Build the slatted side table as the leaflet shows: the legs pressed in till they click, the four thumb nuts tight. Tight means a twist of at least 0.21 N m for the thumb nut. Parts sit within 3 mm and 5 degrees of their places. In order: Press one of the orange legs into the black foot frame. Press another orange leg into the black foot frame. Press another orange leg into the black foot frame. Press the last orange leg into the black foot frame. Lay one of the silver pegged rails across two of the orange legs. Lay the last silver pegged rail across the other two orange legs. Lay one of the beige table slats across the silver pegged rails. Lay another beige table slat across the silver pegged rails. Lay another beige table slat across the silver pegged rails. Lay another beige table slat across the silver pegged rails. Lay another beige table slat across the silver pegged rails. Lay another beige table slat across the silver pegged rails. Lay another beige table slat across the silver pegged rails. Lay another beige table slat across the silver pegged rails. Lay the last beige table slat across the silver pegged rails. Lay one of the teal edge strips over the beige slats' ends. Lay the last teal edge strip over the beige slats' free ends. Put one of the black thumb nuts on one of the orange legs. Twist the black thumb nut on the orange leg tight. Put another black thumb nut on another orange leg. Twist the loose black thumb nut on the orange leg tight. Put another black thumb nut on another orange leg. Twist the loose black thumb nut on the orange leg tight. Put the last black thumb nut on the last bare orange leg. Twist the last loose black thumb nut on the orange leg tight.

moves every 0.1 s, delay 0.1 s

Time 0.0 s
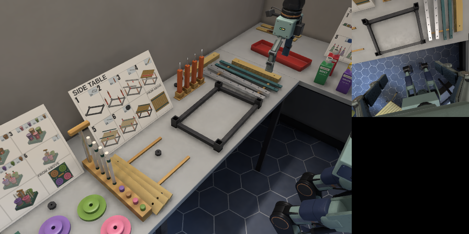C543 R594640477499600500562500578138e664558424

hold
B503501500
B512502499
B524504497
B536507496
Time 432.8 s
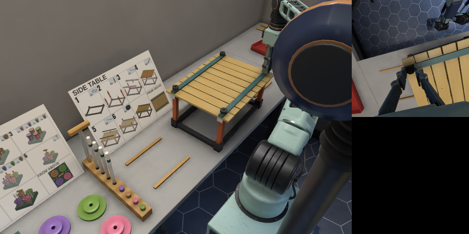C543 R599666512501600500432501427025e604601424

R499501500500504500500
hold
hold
hold
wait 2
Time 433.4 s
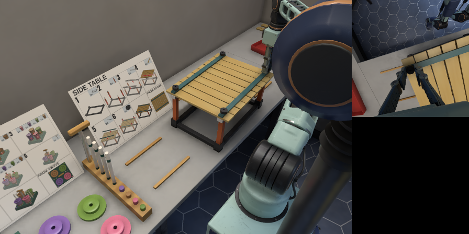C543 R599666512501600500430501429025e604601424

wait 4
R499501500500500500515
R499501500500500501513
hold
hold
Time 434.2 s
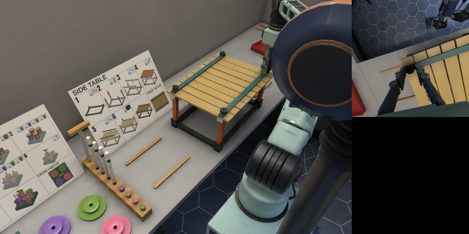C543 R599667512500600500430500429037e604601424

hold
hold
R500495500
R500486500
R499475495e497493497
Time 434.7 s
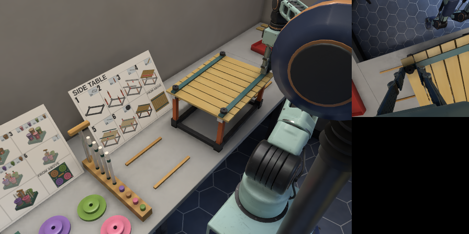C543 R599665512500600500430500429038e603601424

R498466487e500485490
R496462476e504475479
R493464465e508468468
R492471461e509469464
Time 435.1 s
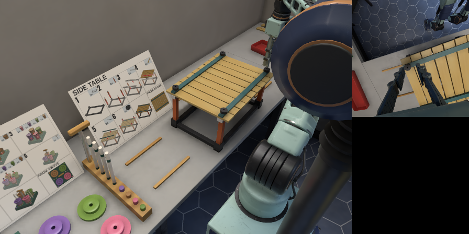C543 R598652507500600501430500429038e604594419

R492476463499500500500e506473466
R493482470e503480473
R495489480e501488483
R498493488e501493491
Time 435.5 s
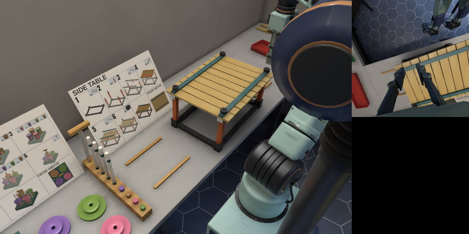C543 R595641490501600501430501429038e606581402

R498496493
R499498496
hold
hold
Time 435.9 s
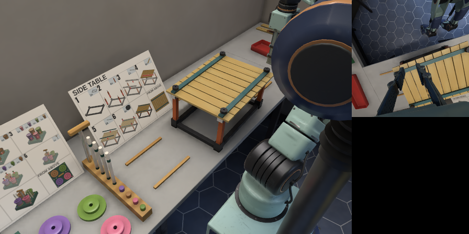C543 R594639487500600500430500429038e607579400

hold
hold
hold
hold
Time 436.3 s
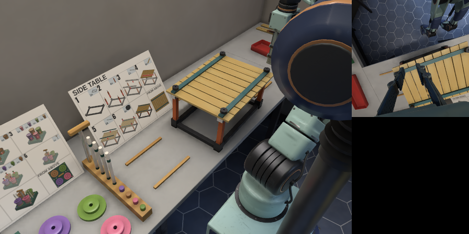C543 R594639487500600500430500429038e607580401

hold
hold
hold
hold
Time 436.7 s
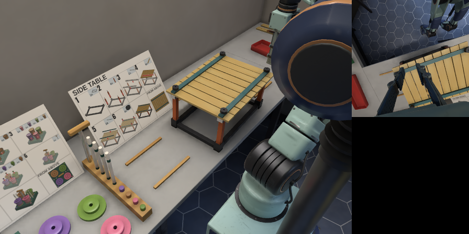C543 R594639487500600500430500429038e607580401

done
